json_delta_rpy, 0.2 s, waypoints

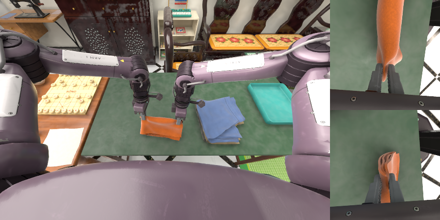R 396 -61 879, -24 2 -97, -97 9 24, 13. L 415 130 881, -25 3 -97, -96 9 25, 10. Base. Head 2 58. Camera 126 3 1417, 53 2 -85, 4 -100 0

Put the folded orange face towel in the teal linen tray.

{"right": {"position": {"x": -4.1, "y": -0.7, "z": 16.5}, "rotation": {"roll": 0.0, "pitch": -0.9, "yaw": 0.0}, "grip": 0.08}, "left": {"position": {"x": -5.2, "y": 1.3, "z": 16.4}, "rotation": {"roll": -0.5, "pitch": -1.0, "yaw": 0.0}, "grip": 0.06}, "base": {"forward": 0.1, "left": 0.0, "turn_left": 0.0}, "head": {"pan": 0.1, "tilt": 0.0}}
